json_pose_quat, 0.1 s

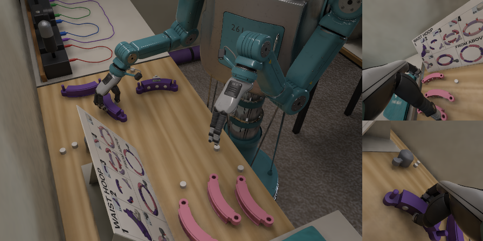R 350 -444 29, 0 0 -100, 88 -47 -1, 28, tips 15 23 124, 21 66 126, 4 66 125. L 440 64 262, 0 0 -100, -100 0 0, 96, tips 15 12 123, 21 -106 124, 4 -106 125. Base. Camera 1038 282 897, -61 -36 -70, -51 86 0
{"right": {"position": [0.350, -0.444, 0.029], "rotation": [0.003, -0.856, -0.517, 0.001], "gripper": 0.028, "thumb": [0.015, 0.023, 0.124], "index": [0.021, 0.066, 0.126], "middle": [0.004, 0.066, 0.125]}, "left": {"position": [0.440, 0.064, 0.262], "rotation": [0.000, -0.707, 0.707, 0.000], "gripper": 0.096, "thumb": [0.015, 0.012, 0.123], "index": [0.021, -0.106, 0.124], "middle": [0.004, -0.106, 0.125]}, "base": [0.000, 0.000, 0.000]}

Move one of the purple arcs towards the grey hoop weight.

{"right": {"position": [0.351, -0.443, 0.036], "rotation": [0.002, -0.856, -0.517, 0.001], "gripper": 0.013, "thumb": [0.018, 0.053, 0.115], "index": [0.020, 0.045, 0.119], "middle": [0.004, 0.059, 0.122]}}
